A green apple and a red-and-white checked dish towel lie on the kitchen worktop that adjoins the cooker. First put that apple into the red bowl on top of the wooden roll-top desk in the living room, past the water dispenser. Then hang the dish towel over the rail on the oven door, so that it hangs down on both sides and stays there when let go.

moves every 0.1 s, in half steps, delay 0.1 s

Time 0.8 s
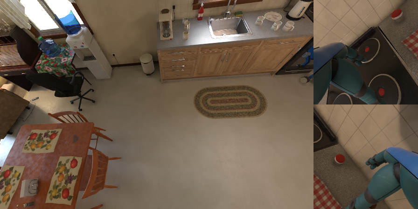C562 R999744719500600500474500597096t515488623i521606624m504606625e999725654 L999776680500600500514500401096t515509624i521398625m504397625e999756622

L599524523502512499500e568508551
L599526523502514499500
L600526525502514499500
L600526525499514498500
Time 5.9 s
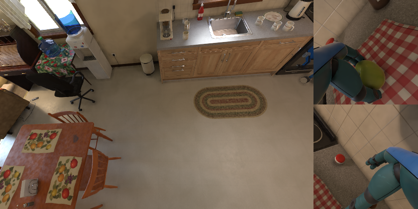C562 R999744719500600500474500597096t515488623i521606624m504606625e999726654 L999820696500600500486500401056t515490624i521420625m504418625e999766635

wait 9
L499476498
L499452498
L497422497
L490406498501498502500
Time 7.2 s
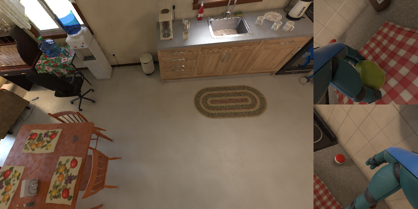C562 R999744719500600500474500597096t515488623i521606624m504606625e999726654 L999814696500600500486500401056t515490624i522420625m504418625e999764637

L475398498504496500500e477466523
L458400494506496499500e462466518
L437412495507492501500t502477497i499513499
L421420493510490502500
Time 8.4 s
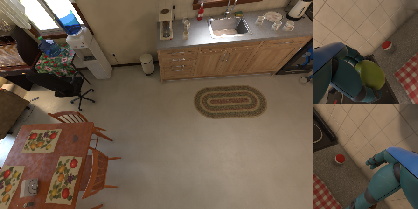C562 R999744719500600500474500597096t515488623i521606624m504606625e999725654 L999767695497598520503520402056t516490624i521420625m504418625e999750634

L412436492512488502500e441476473
L410436493512488502500e442474471
L410434493512490502500e443472468
L412434492512490502500e446472465
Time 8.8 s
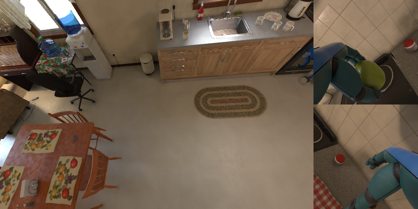C562 R999744719500600500474500597096t515488623i521606624m504606625e999726654 L999754695495596528511528405056t516490624i521420625m504418625e999745628

L412434492512488502500e447470462
L412434492512488502500
L416438492512490502500
L418440492512490502500
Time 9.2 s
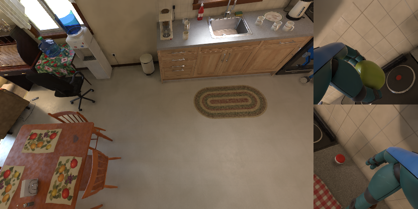C562 R999744719500600500474500597096t515488623i521606624m504606625e999725654 L999741694491593535518536408056t516490624i521420625m504418625e999739620

L428446494511490500500
L439452494509492501500
L461470495
L483486496
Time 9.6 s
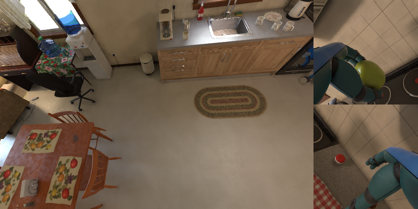C562 R999744719500600500474500597096t515488623i521606624m504606625e999725654 L999731693489591541523542412056t516490624i521420625m504418625e999736613

hold
hold
hold
hold
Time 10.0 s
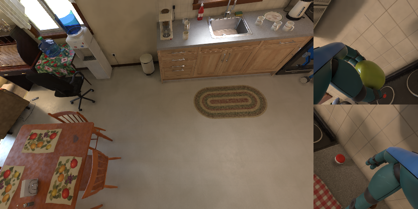C562 R999744719500600500474500597096t515488623i521606624m504606625e999725654 L999730694489591541523542412056t516490624i521420625m504418625e999736613

hold
L503496497
hold
Lt500478497m501508499
hold
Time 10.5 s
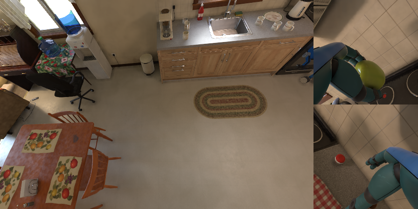C562 R999744719500600500474500597096t515488623i521606624m504606625e999725654 L999730694489591541523542412056t516490624i521420625m504418625e999736613

hold
B499501500
B494505502
B485511505
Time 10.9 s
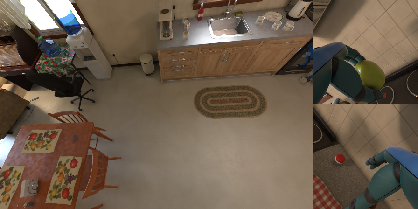C562 R999744719500600500474500597096t515488623i521606624m504606625e999725653 L999730693489591541523542412056t515490624i521420625m505418625e999736612

B475517509
B467523512
L489492479 B460528514
B453533516
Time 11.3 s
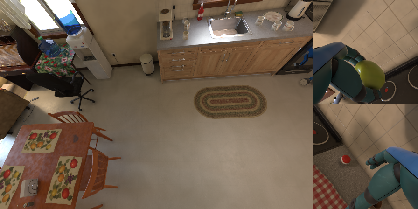C562 R999744708500600499471500596096t515488623i521606624m504606625e999725642 L999731680487591540526542413056t515490624i521420625m505418625e999736592

B448536518
B445538519
B442540520
B442540520
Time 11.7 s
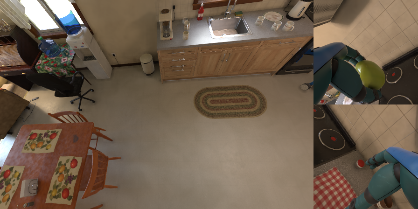C562 R999744683500600500466500594096t515488623i521606624m504606625e999725621 L999731649486591539530542414056t515490624i521420625m505418625e999736559

B444539520
B446537519
B450534517
B456530515
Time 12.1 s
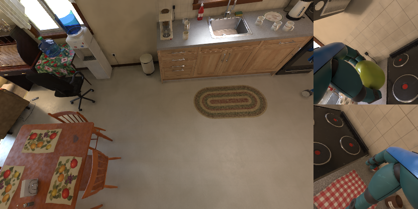C562 R999743656500600500461500592096t515488623i521606624m504606625e999725600 L999730616483591539535542416056t515490624i521420625m505418625e999736526

Lt502478497 B464526513
B472521510
B480515507
B489507504
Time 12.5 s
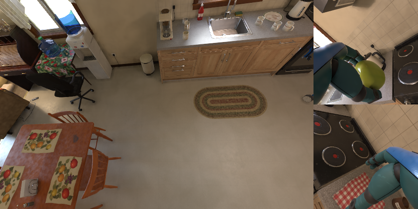C562 R999743638500600500458500591096t515488623i521606624m504606625e999725587 L999730595482591539538542418056t516490624i521420625m505418625e999736507

B497503503
B503503505
B508506508
B512509513
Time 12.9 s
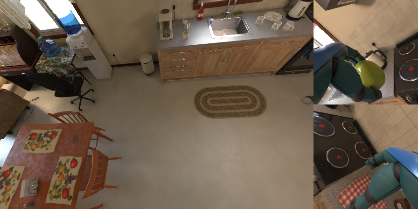C562 R999744638500600500457500590096t515488623i521606624m504606625e999725588 L999730594481591538539542418056t516490624i521420625m505418625e998736505

B515512518
B519516523
B523519528
B527522532
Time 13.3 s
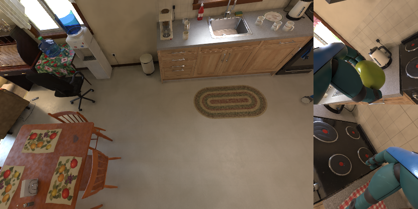C562 R999744642500600500452500588096t515488623i521606624m504606625e999725598 L999730592479591537543542421056t516490624i521420625m505418625e987736499

B529525536
B532528540
B536531545
B539533548
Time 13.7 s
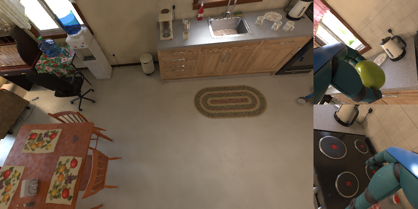C562 R999744647500600500442500582096t515488623i521606624m504606625e999725612 L995730586475591534552542426056t516490624i521420625m505418625e970736490

B541536552
B544539556
B546541559
B549543562
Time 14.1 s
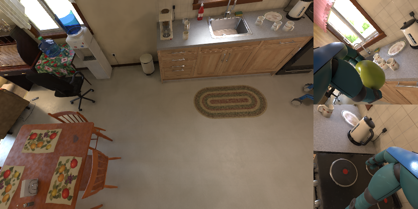C562 R999744647500600500430500572096t515488623i521606624m504606625e999725626 L959730572470591530563542435056t516490624i521420625m505418625e948736473

B550545564
B553547567
B553548568
B555550570
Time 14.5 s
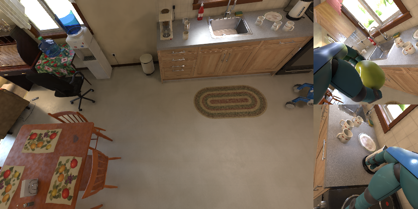C562 R984744637500600500418500558096t515488623i521606624m504606625e999725633 L918731548465591524574542448056t516490624i521420625m505418625e926736448

B556551572
B557552573
B558553574
B559554575
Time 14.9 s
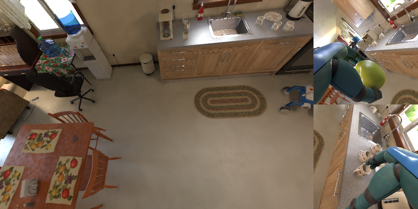C562 R926744614500600500408500539096t515488623i521606624m504606625e999725629 L879731514461591516583542464056t516490624i521420625m505418625e908736417

B558553575
B557552574
B558553575
B558553573
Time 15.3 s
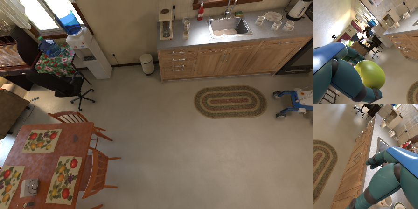C562 R871744577500600500402501519096t515488623i521606624m504606625e954725611 L847731469459591507589542483056t516490624i521420625m505418625e896736381

B556551572
B555550571
B554549569
B554548568
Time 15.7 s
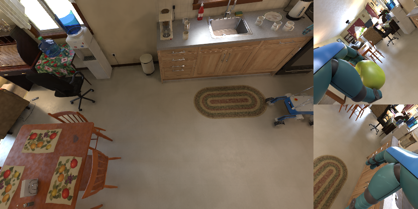C562 R827744531500600500400500498096t515488623i521606624m504606625e901725583 L826730420458591499591542502056t516490624i521420625m505418625e891736346

B550545564
B548543561
B547542560
B544539556
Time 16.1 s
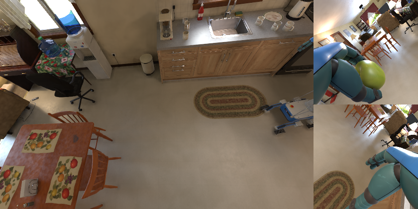C562 R796744484500600500402500479096t515488623i521606624m504606625e861726550 L816730375459591491589542519056t516490624i521420625m505418625e893736315

B542537553
B539535550
B536532546
B534528541
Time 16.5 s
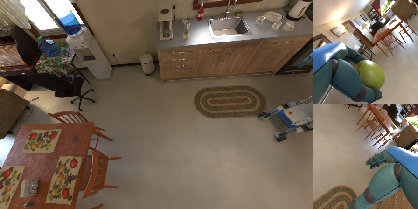C562 R778744442500600500406501465096t515488623i521606624m504606625e834725517 L814731337461591485585542532056t516490624i521420625m505418625e900736290

B531525537
B527523534
B523520529
B519517525
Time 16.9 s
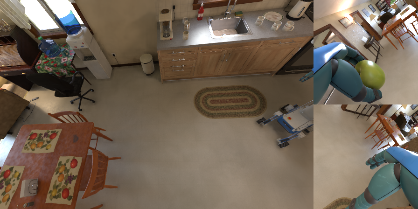C562 R770744411500600500411500455096t515488623i521606624m504606625e818725494 L816731311463591481581542541056t516490624i521420625m505418625e907736274

B516513520
B512510515
B508506510
B504503505
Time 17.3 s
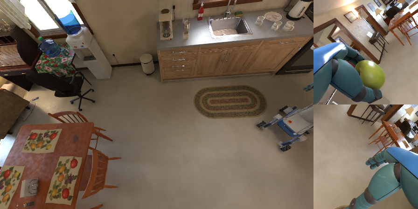C562 R767744394500600501413500450096t515488623i521606624m504606625e811725482 L819731297463591479579542545056t516490624i521420625m505418625e910736267

hold
hold
hold
hold
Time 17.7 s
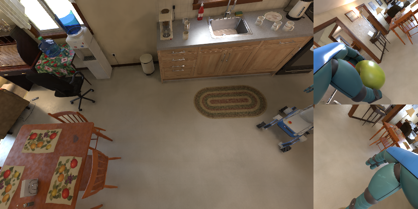C562 R767744394500600500413500450096t515488623i521606624m504606625e810725482 L819730297464591479579542545056t516490624i521420625m505418625e910736267

hold
hold
hold
hold
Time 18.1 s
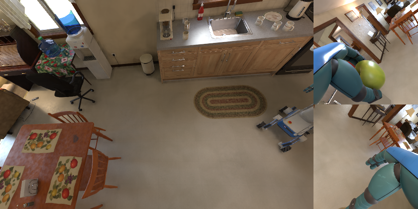C562 R766744394500600500413500450096t515488623i521606624m504606625e811725481 L819731296464591479579542545056t516490624i521420625m505418625e910736267

hold
B502500500
B506500500
B511499500
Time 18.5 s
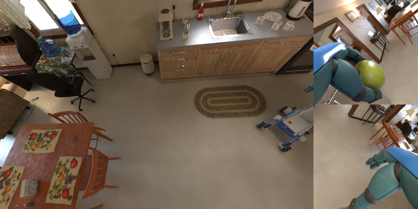C562 R766743394500600500413500450096t515488623i521606624m504606625e810725481 L819730296463591478579542545056t516490624i521420625m505418625e909736266

B517498500
B523498500
B529498499
B535498499
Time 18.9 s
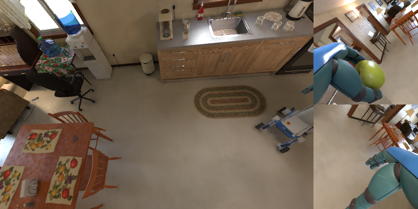C562 R758744390500600500413500450096t515488623i521606624m504606625e801725477 L810730292463591479579542545056t516490624i521420625m505418625e901736262

B540497500
B545497500
B550496499
B555496499
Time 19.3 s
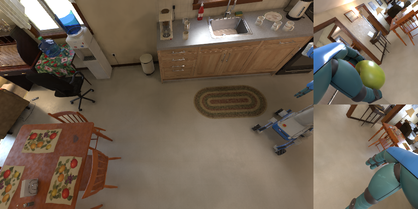C562 R741744382500600500413500450096t515488623i521606624m504606625e785725469 L794730284463591479579542545056t516490624i521420625m505418625e884736254

B559496499
B562496499
B565495499
B569495499
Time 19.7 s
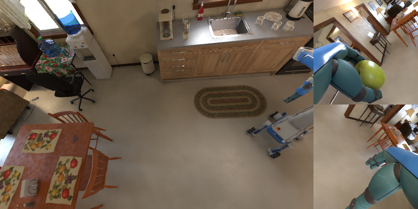C562 R718744371500600500413500450096t515488623i521606624m504606625e762725458 L770731274464591479579542545056t516490624i521420625m505418625e861736243

B572495499
B572495499
B574494499
B577494499
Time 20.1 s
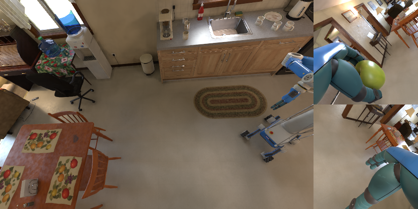C562 R690744359500600500413500451096t515488623i521606624m504606625e735725446 L742731261463591479579542545056t516490624i521420625m505418625e833736230

B578494499
Lt500478497m499508499 B578495499
B576495499
B577494499
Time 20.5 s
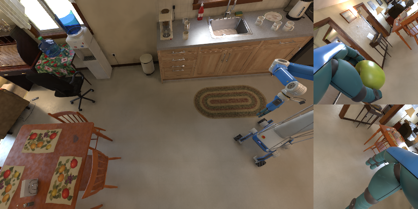C562 R661744345500600500413500451096t515488623i521606624m504606625e706725432 L712731247464591479579542544056t515490624i521420625m504418625e804736216

B576494499
B572495499
B573495499
B569495499
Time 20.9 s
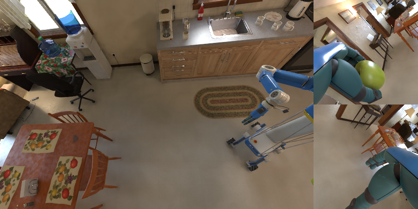C562 R633744332500600500413500451096t515488623i521606624m504606625e679725419 L684731234463591479579542544056t515490624i521420625m504418625e775736203

B567495499
B563495499
B560495499
B555496500
